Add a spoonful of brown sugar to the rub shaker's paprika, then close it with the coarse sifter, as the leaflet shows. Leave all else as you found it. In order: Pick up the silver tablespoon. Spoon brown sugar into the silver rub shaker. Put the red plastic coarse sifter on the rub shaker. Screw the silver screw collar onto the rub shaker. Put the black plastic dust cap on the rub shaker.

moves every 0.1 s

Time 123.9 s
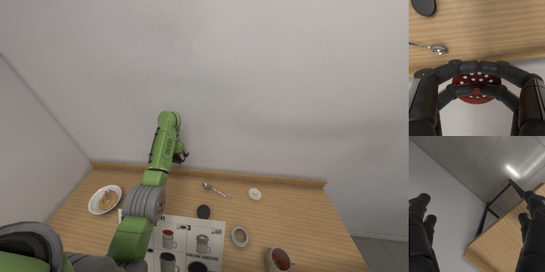C541 R719635254523597504419521445126t518426647i518574647m482574647r482426647e628585243 L467644367499600501405499531000t519508630i518496630m482488630r482512630e456604294 E506541

L542498492500508499500e517496497
L543499491500507499500
L543500490500507499500
L544501490500508499500
L544502489500508499500
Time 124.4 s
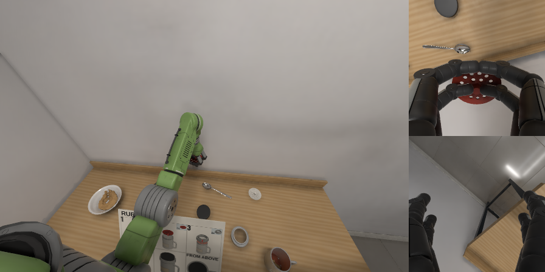C541 R719635254523597504419521445126t518426647i518574647m482574647r482426647e628585243 L489644363500600501410499544000t519508630i518496630m482488630r482512630e465603293 E506541

L544502489500508499500
L544501488500508499500
L544502486500508500500e520498498
L543503484501508500500
L541503483501508499500
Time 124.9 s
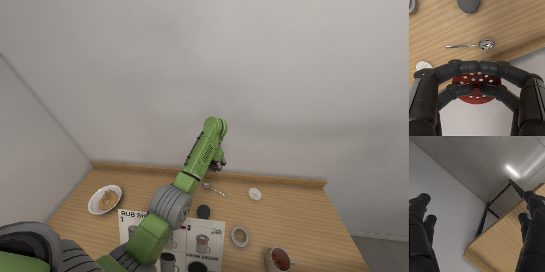C541 R719635254523597504419521445126t518426647i518574647m482574647r482426647e628585243 L513646357499600501417499556000t519508630i518496630m482488630r482512630e475603292 E506541

L539503482500508499500
L537503481500508499500
L536505478500509499500
L536505476500509499500
L536506474500508500500
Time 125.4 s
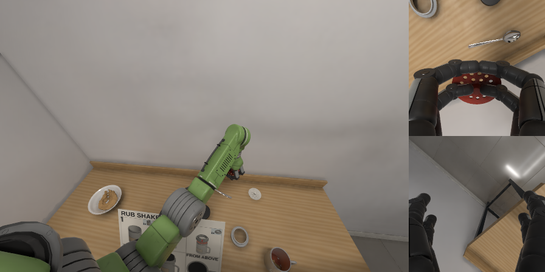C541 R719635254523597504419521445126t518426647i518574647m482574647r482426647e628585243 L533649346500600501427500568000t519508630i518496630m482488630r482512630e484605289 E506541

L536507473500508500500
L534507472500508500500
L532507471500508499500
L531508470500508499500
L529509469499508500500e515500489
